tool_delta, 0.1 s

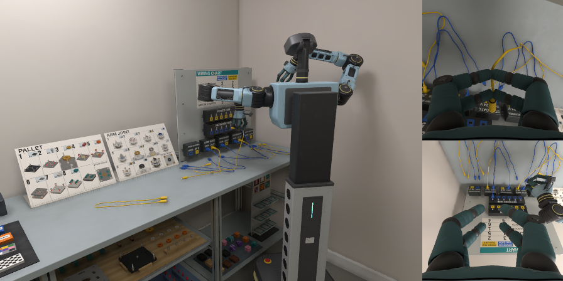R 454 96 1847, -42 81 40, -69 0 -72, 25, tips 19 -20 131, 19 20 131, -19 20 131, -19 -20 131. L 177 399 1777, 0 100 0, -56 0 -83, 0, tips 19 5 110, 19 -7 110, -19 -6 109, -19 7 109. Base. Camera 626, -1 25 97, 100 2 0

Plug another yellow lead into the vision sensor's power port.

R499500501500500500501t500500500i500500500m500500500r500501500 L499500500500500500501t500495496i500507495m500505497r500496496 B488503445
